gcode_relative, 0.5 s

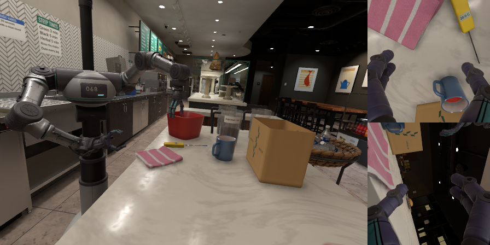R 351 49 938, 67 67 31, -22 -21 95, 45, tips 0 -28 96, 8 28 97, -8 28 97. L 443 248 1049, 0 0 -100, -43 90 0, 70, tips 0 41 96, 8 -40 97, -8 -40 97. Camera 1007 -164 1176, -76 61 -22, 61 79 8

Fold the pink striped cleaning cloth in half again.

T1 G91 G1 X-0.3 Y2.0 Z-6.8 A-4.0 B3.7 C2.4 S40.7
T1 M100 (thumb) 0.0 3.2 0.0
T1 M100 (index) 0.0 -3.1 -0.1
T1 M100 (middle) 0.0 -3.1 -0.1
T2 G91 G1 X-9.1 Y-10.3 Z-8.2 A-4.4 B-4.0 C2.9 S72.6
T2 M100 (thumb) 0.0 1.4 1.0
T2 M100 (index) 0.0 -1.1 -0.1
T2 M100 (middle) 0.0 -1.4 -0.3
